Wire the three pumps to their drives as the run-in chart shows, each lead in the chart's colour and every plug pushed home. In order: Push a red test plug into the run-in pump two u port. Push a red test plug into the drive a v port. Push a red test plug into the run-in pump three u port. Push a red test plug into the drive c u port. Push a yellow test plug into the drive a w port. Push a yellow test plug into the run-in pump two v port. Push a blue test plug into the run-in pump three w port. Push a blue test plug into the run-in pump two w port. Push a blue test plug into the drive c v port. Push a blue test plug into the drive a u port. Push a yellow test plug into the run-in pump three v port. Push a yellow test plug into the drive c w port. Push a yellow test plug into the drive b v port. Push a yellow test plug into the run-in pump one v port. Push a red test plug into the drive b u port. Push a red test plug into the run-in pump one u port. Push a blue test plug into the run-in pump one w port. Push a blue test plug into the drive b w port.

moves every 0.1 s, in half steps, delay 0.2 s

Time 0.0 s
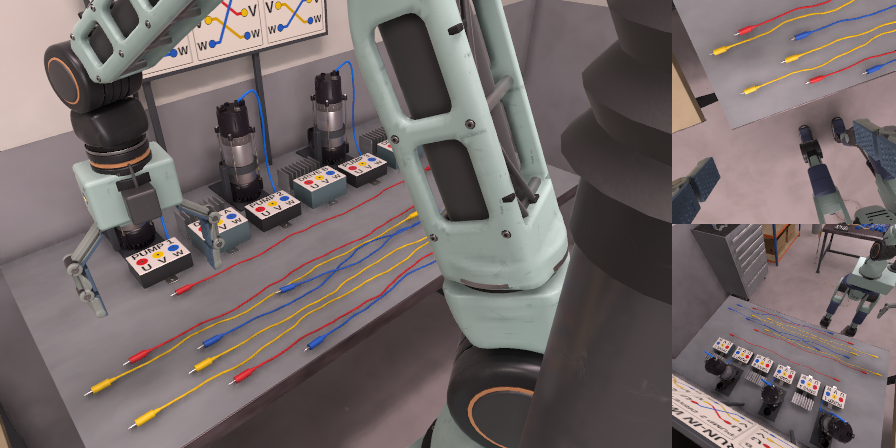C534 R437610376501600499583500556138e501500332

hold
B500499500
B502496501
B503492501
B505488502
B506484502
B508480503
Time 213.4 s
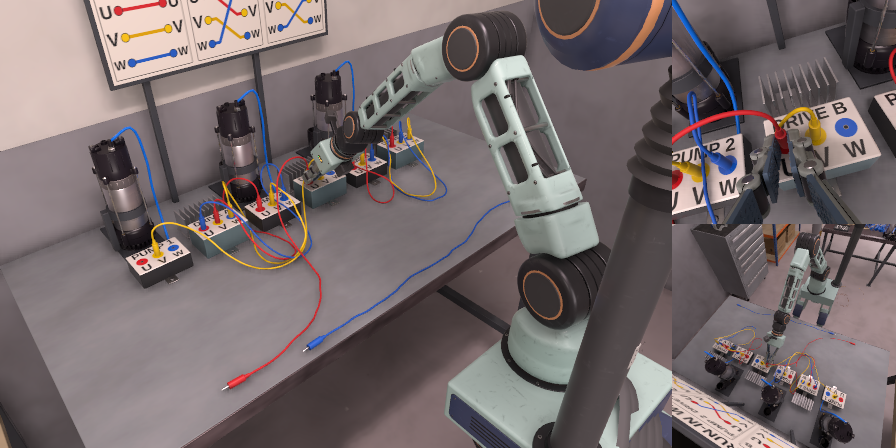C534 R478660535457570556579500561011e549556440

R499508503
R499510503
R499512503
hold
hold
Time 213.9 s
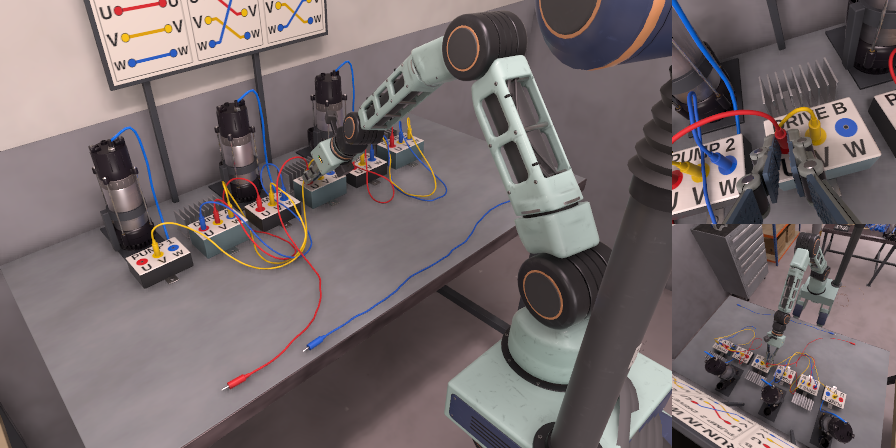C534 R478660535456570557579500561011e549556441

hold
R499502503500500500500
hold
hold
hold
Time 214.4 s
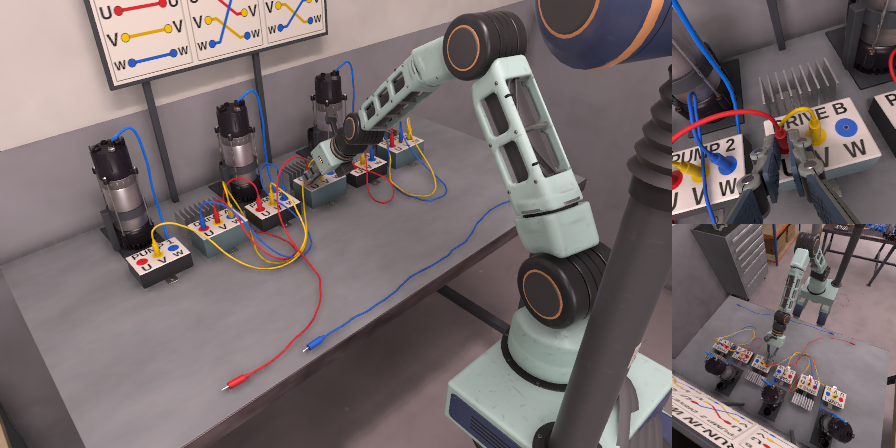C534 R478660535456570557579500561011e550556441

R500500500
hold
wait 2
R500500500500500500511
hold
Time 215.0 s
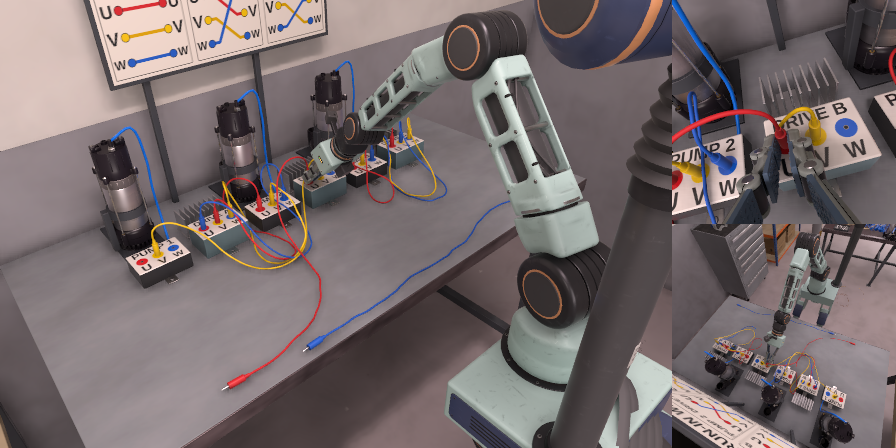C534 R478660535456570557579500561011e550556441

hold
hold
R503498497
R518492477499500498500
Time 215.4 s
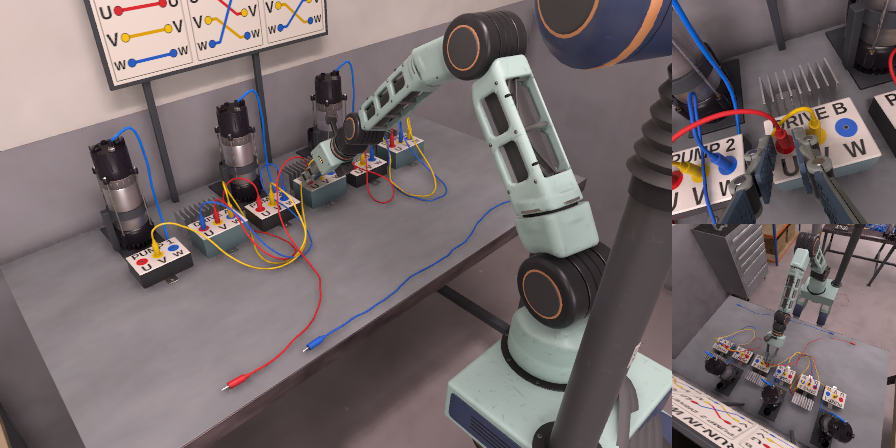C534 R478660535456570557579500561022e550556441

R530480452496502499500
R533460423486508503503
R522450404476516504500
R501454396466524505500
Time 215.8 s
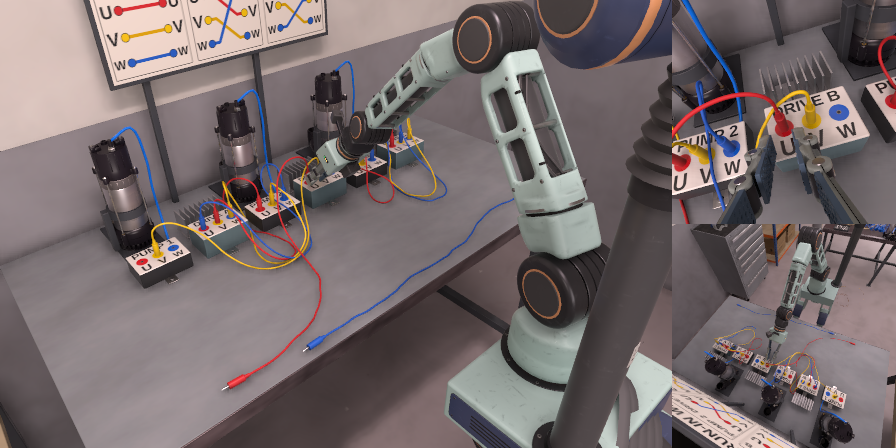C534 R482657528457571556580501560022e552552437

R485462398458530508500
R479474401454530507500
R479480399454530507500
R479488399454532507500
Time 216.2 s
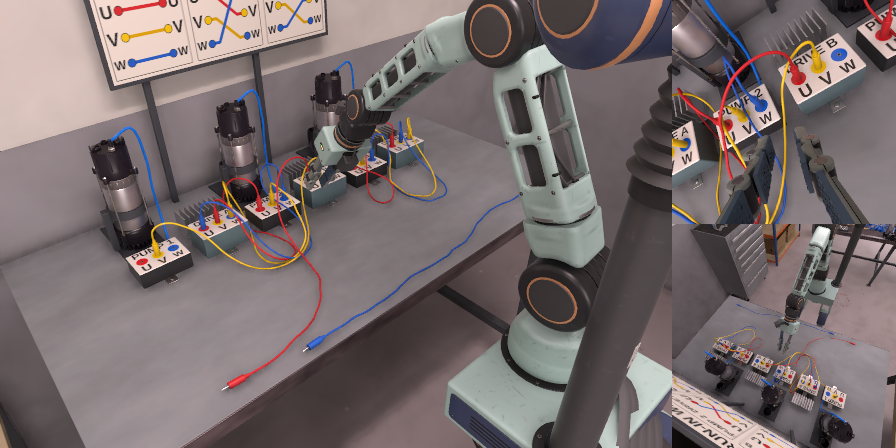C534 R482648506462582544589519542025e551542417

R479496399454532507500
R478500398452530508500
R478504398454530507500
R476508398454530507500
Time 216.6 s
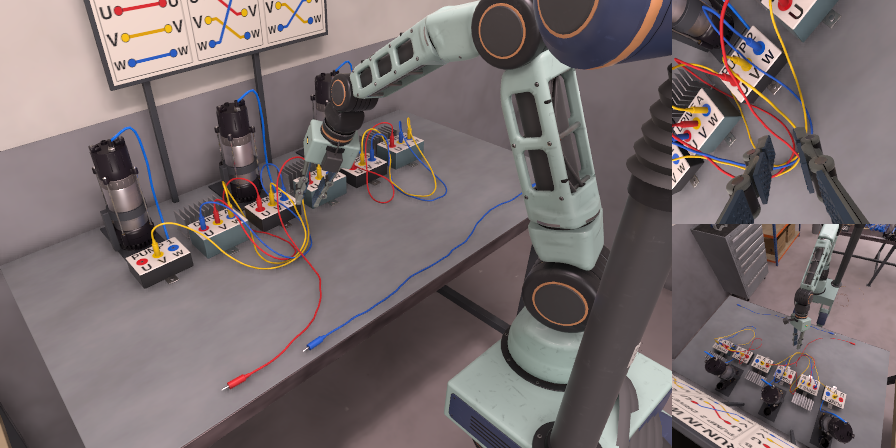C534 R478645485465591523594533512025e551540408

R478510398454530507500
R481512399454530507500
R480514397454530509500
R481516399454530509500
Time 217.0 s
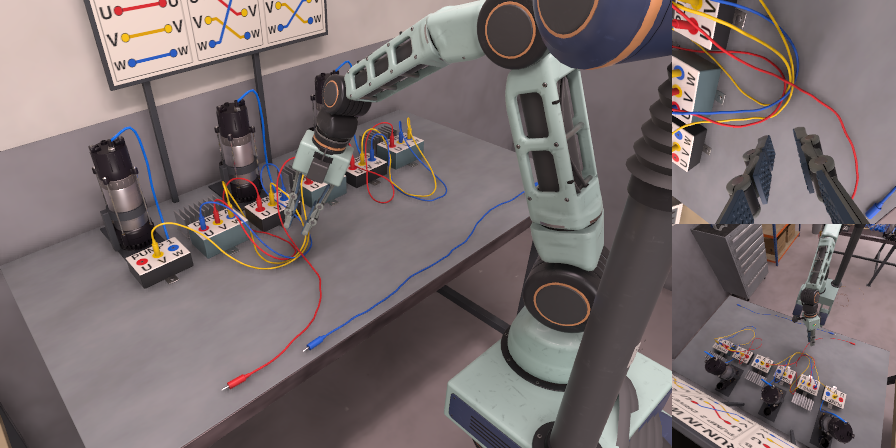C534 R474647463463593500591536478025e552539406

R481518399454530509500
R479522401454530509500
R482528403454530509500
R483534405454530507500
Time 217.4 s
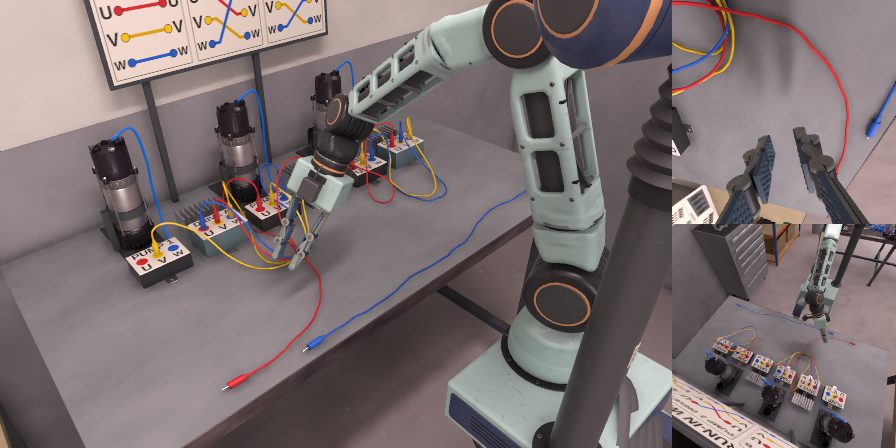C534 R470650441455587480580529447025e553539405

R482538403456528508500
R483548398456528508500
R484550402462526506500
R485546417474516505500
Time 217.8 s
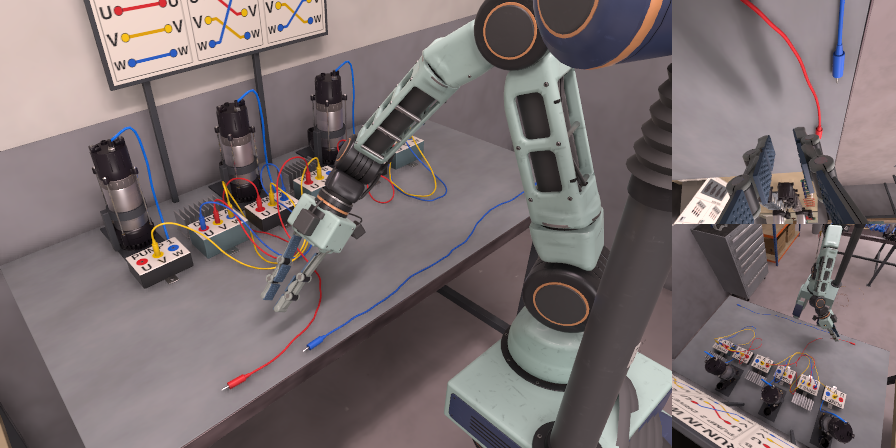C534 R466658419444575464564512424025e551540406

R488538434488508502500
R494522464
hold
hold
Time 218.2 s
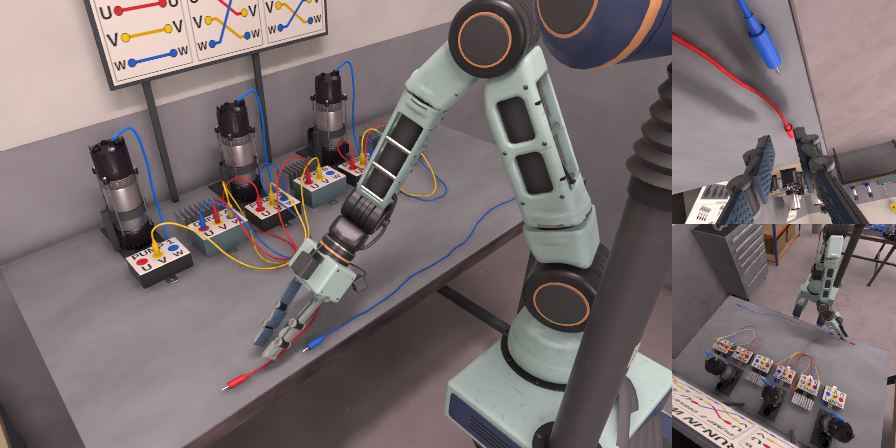C534 R463667403438567460555500416025e544543409

R500500500
R497502497
R483504487500498500500
R467508477500496500500
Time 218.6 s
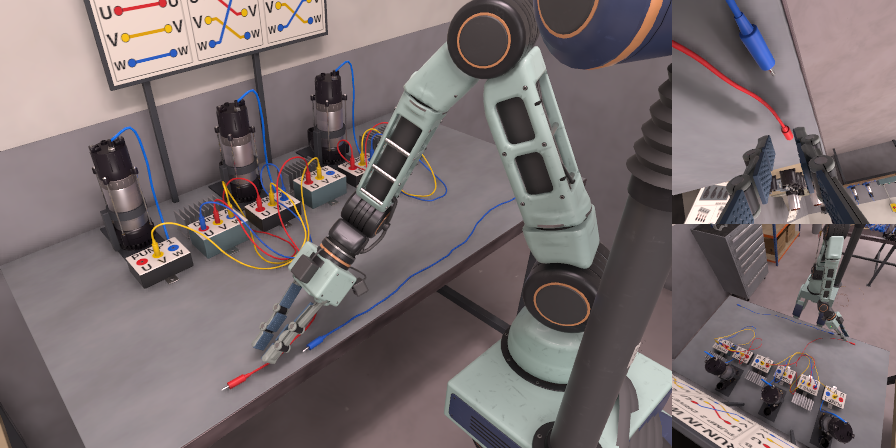C534 R463667403438567460555501416025e543543409

R454518469500492500500
R451528466500492500500
R465528478
R486522490
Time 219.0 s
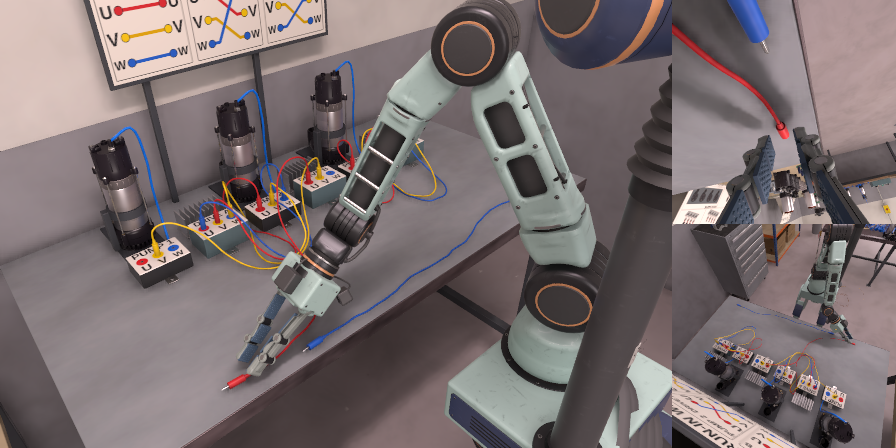C534 R455670397440567457559500419025e538545410

R498516501501500502500
R501510502
R501506502
hold
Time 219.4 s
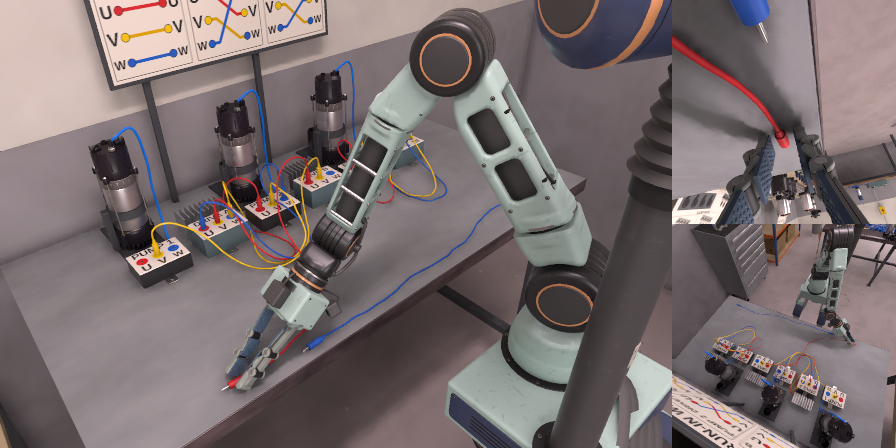C534 R452674395440567456560501420025e532549412

R501506502500500500475
hold
hold
hold
hold
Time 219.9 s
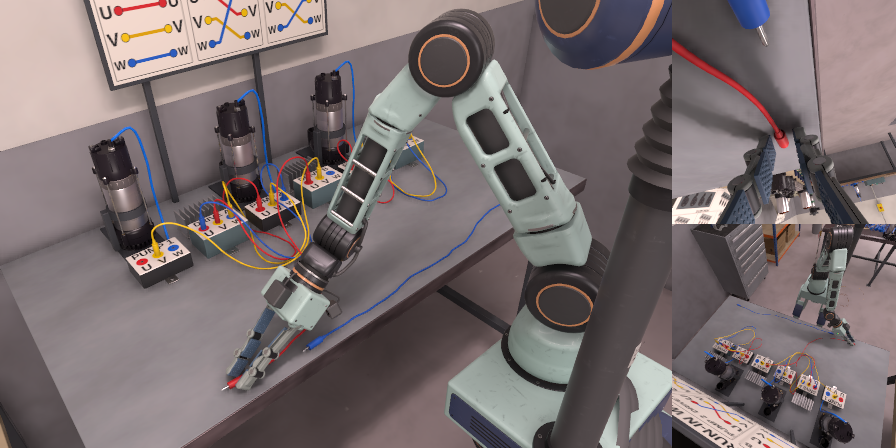C534 R452674395440566455560500420020e532549412

hold
hold
hold
R489478518504500499500
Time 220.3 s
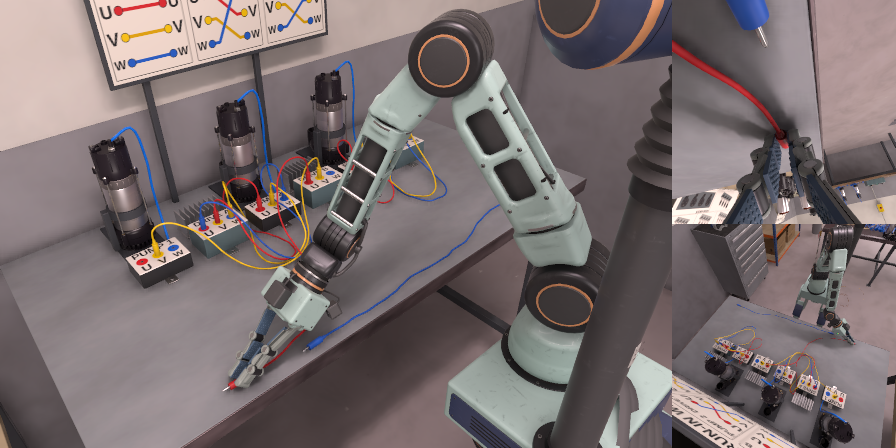C534 R452674395440566455560500420011e532549412

R475452534508496499500
R466430543521484499500
R460426549534474499500
R455428555542468499500
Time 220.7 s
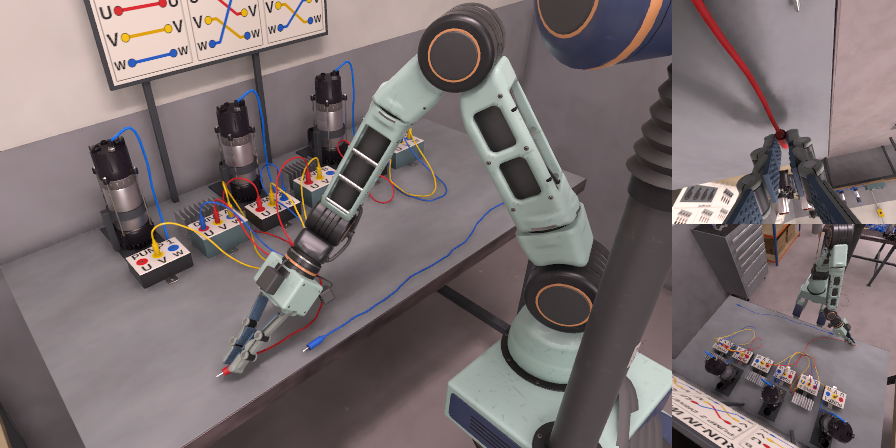C534 R449668399441568457562504422011e535547411

R456440557542466501500
R457452559542466501500
R455460560544466500500
R451470561544468500500
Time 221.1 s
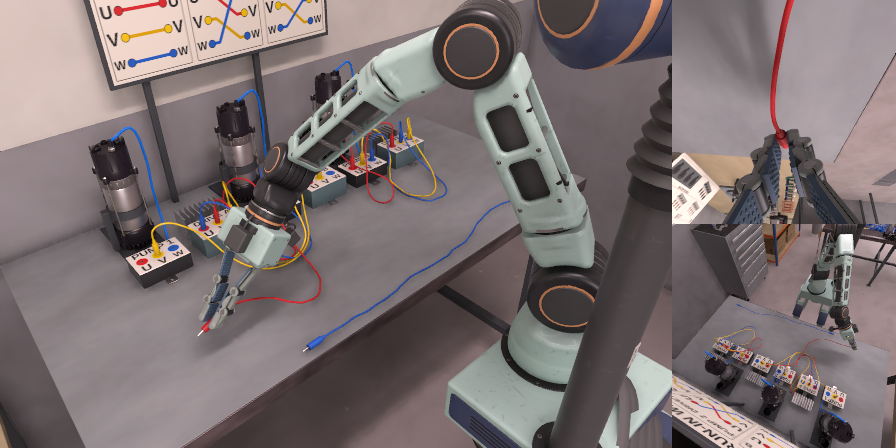C534 R439653411451580466579524443011e538544405

R451476561544468500500
R451478561544466500500
R451478561545466502500
R450482557543466502500
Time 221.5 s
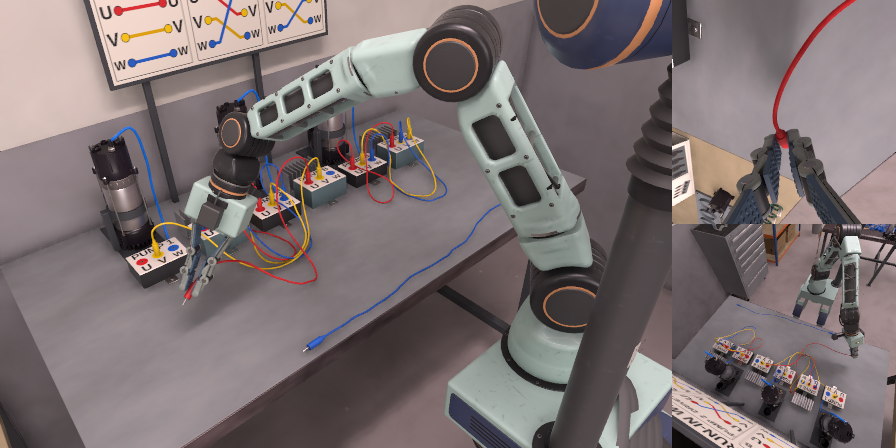C534 R429647425458589482589537475011e532547404

R450484557542468501500
R448486553542468501500
R450486551542466501500
R450488551543466502500
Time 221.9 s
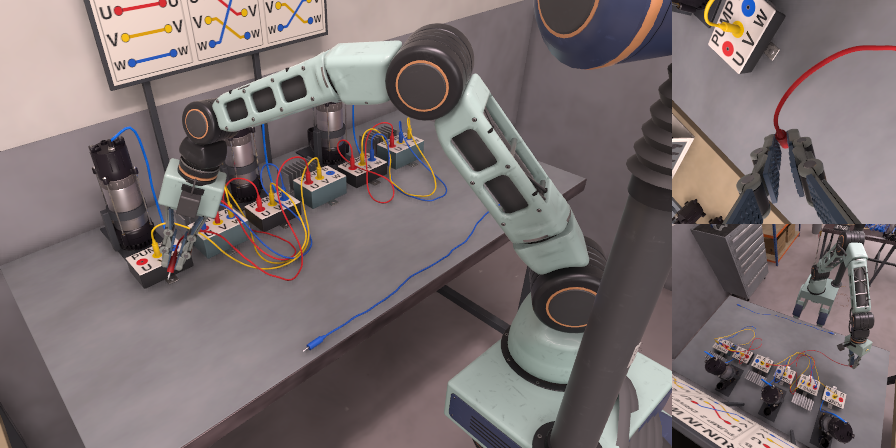C534 R418643437461592501591539511011e524552403

R450492551545468502500
R451494550544468500500
R451494550542466501500
R451500550542466501500
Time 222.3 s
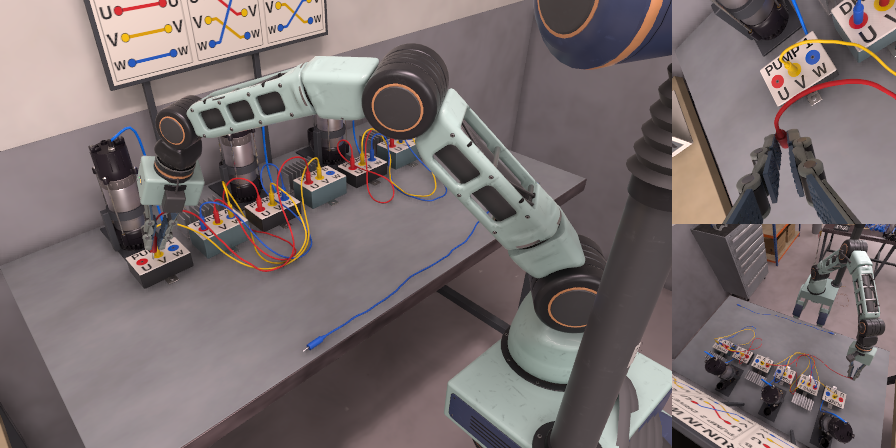C534 R407641449458589520584530545011e517558403

R451508550543466502500
R454532545543468502500
R459556541540470501500
R473572526523482501500
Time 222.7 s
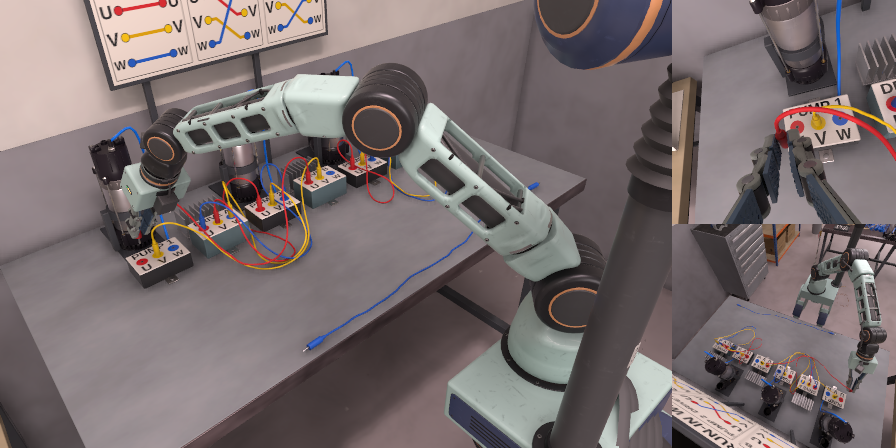C534 R396642459451580534569511572011e511563403

R489570512509492501500
R499546504
hold
hold
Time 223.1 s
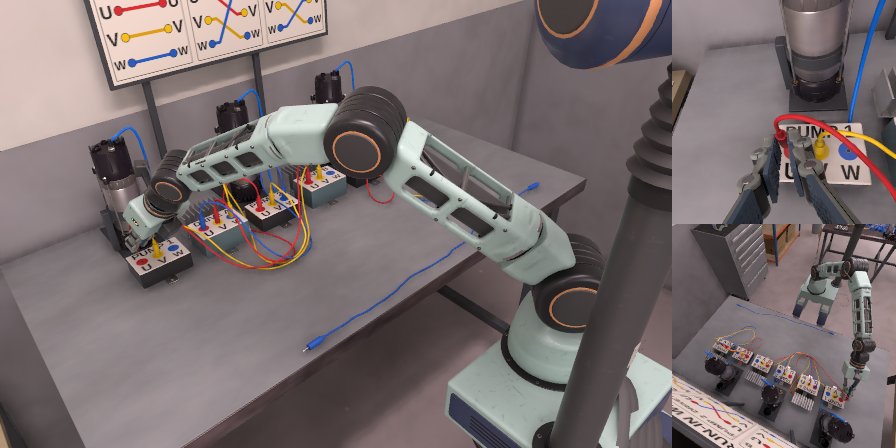C534 R392656465446574540559500581011e505571403

hold
hold
hold
hold
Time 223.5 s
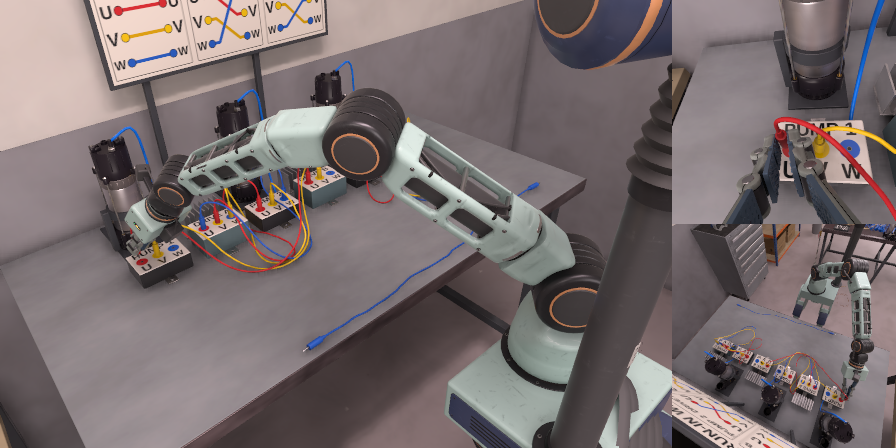C534 R392657464446574540559500581011e504571403

R501502502
R504504505499500503500
R504508505
R503510501
R500512500
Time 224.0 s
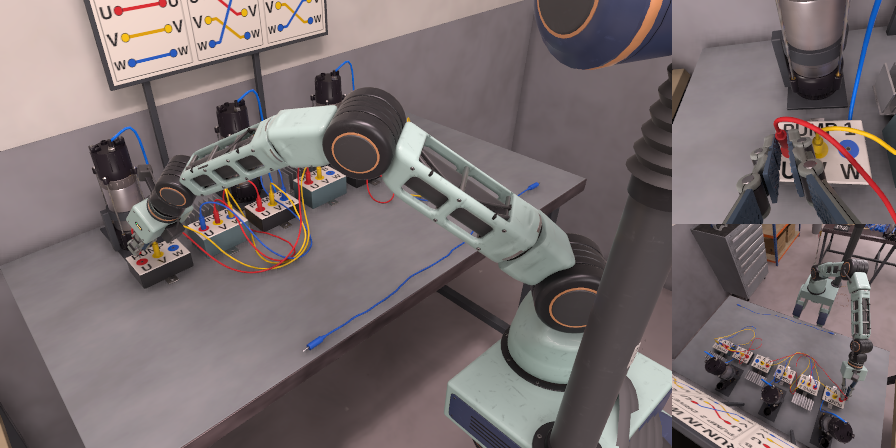C534 R392657465445574540559501580011e504571404

R500512500
R500510500
R500510500
R500512500
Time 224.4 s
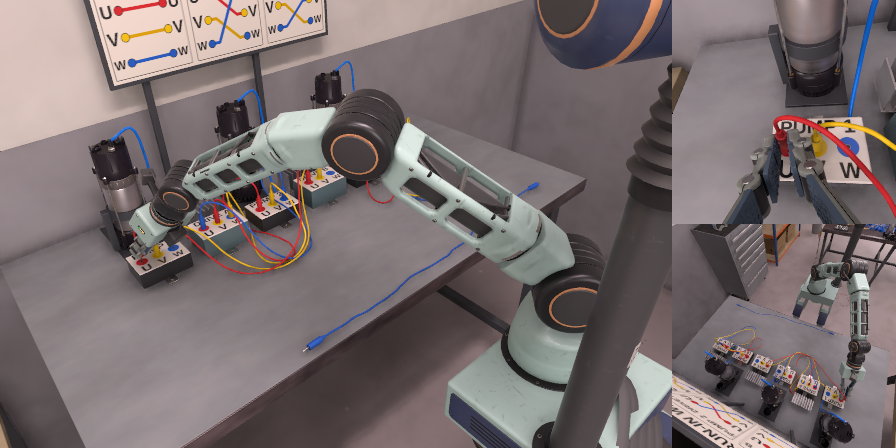C534 R392660465445574539559501580011e504572404

R500512500
R501514497
R501518497
R503522497
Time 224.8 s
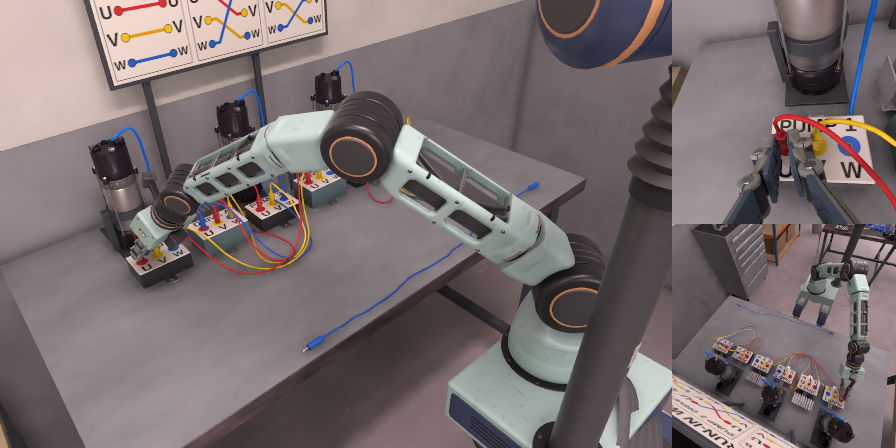C534 R392661465445573540559501580011e503573404

R503522497
R503524497
R503528497
R505532496
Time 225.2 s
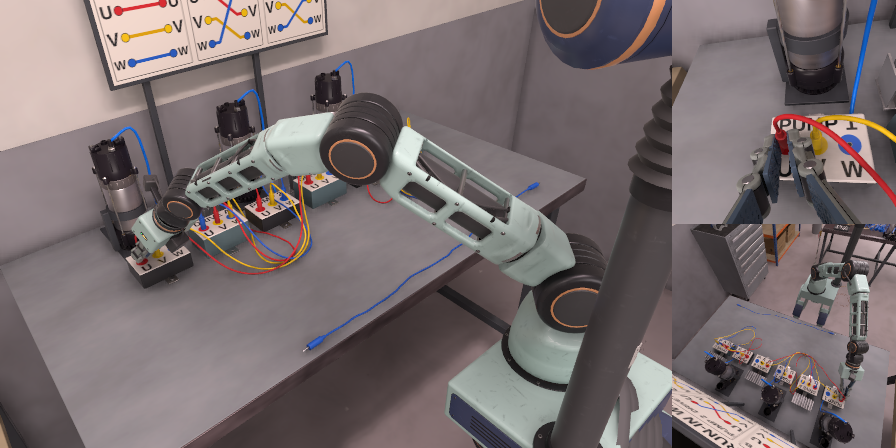C534 R392662465444572540559501581011e503573403

R505536496
R505540496
R507544496
R507548496
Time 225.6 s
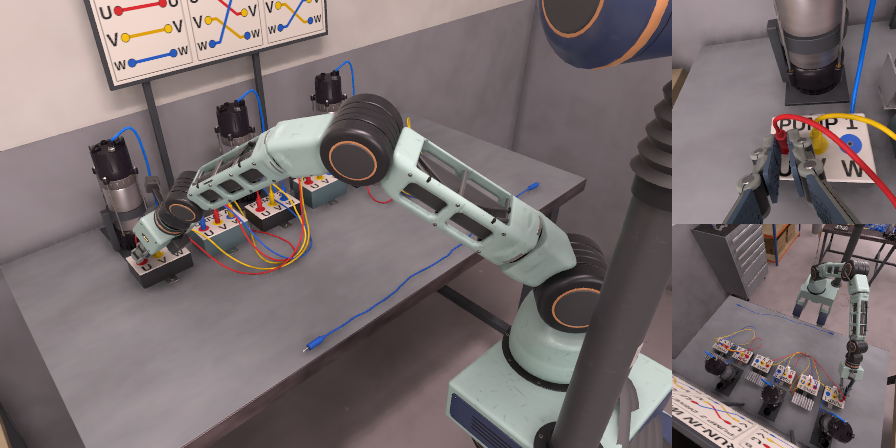C534 R392662465443571541559501581011e503573402

R507552496
R509558495
R509562495
R496498501500500500500
